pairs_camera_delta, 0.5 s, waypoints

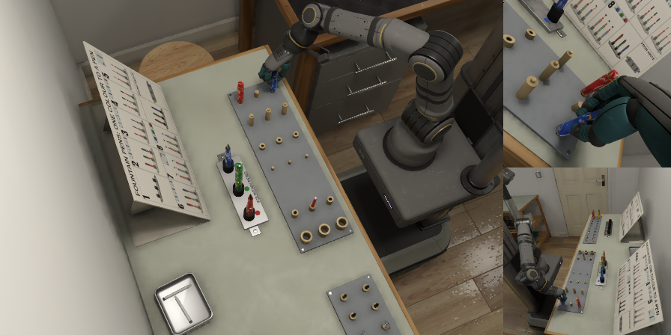R 61 -236 1480, -3 43 90, -92 33 -19, 11, tips 13 27 104, 17 50 105, 3 51 105. Base. Camera 2148, 3 -43 -90

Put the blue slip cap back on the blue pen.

position x=+0 y=-9 z=-21 grip=-11 thumb thumb_x=+1 thumb_y=+10 thumb_z=-3 index index_x=+0 index_y=-6 index_z=-2 middle middle_x=+1 middle_y=-4 middle_z=-2 | base forward=+0 left=+0 turn_left=+0.0
